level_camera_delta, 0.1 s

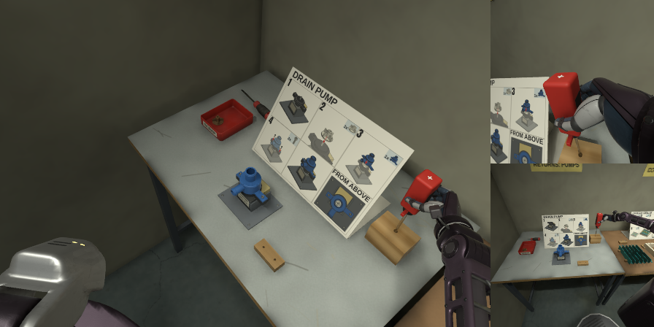R 388 662 457, -40 60 69, 81 -13 57, 36, tips 20 16 106, 17 65 105, 3 64 106, -11 66 103, -23 84 88. Base. Camera 891, 0 77 64, 100 0 0

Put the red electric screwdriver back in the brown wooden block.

R500512500500500500485t499521496i500491499m501491498r500500500l500500500 B500500500
